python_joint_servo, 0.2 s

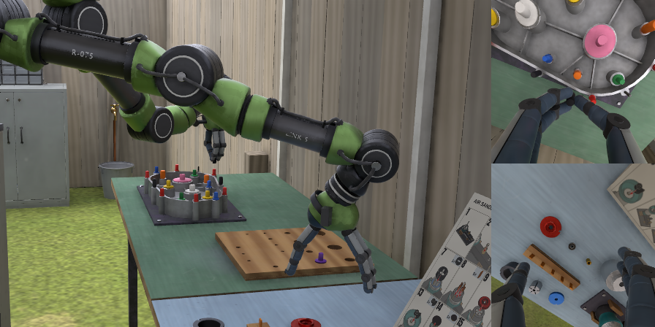R joints 3 72 3 11 -114 18, 707 -236 134, 0 -1 -100, 94 -34 0, 126, tips 0 -75 146, 12 74 147, -12 74 147. L joints 60 39 72 -33 -94 -121, 344 782 139, 3 -7 -100, -61 79 -8, 1, tips 0 9 145, 12 -9 147, -12 -9 146. Torso joints 655. Base. Camera 668 -1392 567, -10 97 -20, 99 11 3
right.servo_j([0.057, 1.265, 0.056, 0.198, -1.989, 0.309])
right.gripper.move(0.126)
right.move_thumb(0.000, -0.075, 0.146)
right.move_index(0.012, 0.074, 0.147)
right.move_middle(-0.012, 0.074, 0.147)
left.servo_j([1.054, 0.673, 1.248, -0.570, -1.648, -2.104])
left.gripper.move(0.001)
left.move_thumb(0.000, 0.009, 0.145)
left.move_index(0.012, -0.009, 0.147)
left.move_middle(-0.012, -0.009, 0.146)
torso.move(0.655)
base.move(0.000, 0.000, 0.000)

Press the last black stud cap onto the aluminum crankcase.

right.servo_j([0.057, 1.263, 0.060, 0.197, -1.991, 0.309])
left.servo_j([1.130, 0.775, 1.063, -0.590, -1.605, -2.016])
left.gripper.move(0.000)
left.move_thumb(0.000, 0.005, 0.144)
left.move_index(0.012, -0.006, 0.146)
left.move_middle(-0.012, -0.005, 0.145)
